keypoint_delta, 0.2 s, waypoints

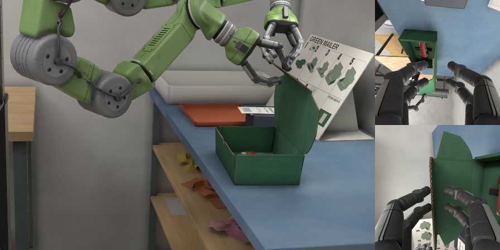R 239 275 1493, 85 53 -3, -53 85 -6, 22, tips 18 -19 146, 18 19 146, -18 20 146, -18 -18 146. L 277 275 1731, 1 80 -59, 99 8 13, 34, tips 19 25 147, 18 -25 146, -18 -25 146, -18 25 147. Base. Camera 531, 1 27 96, 100 -5 0

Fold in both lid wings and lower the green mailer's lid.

R499501500508486501496510499t500493501i500506500m500506501r500493501 L500500500505501501496500500t500500500i500499500m500500500r500500500 B501500500
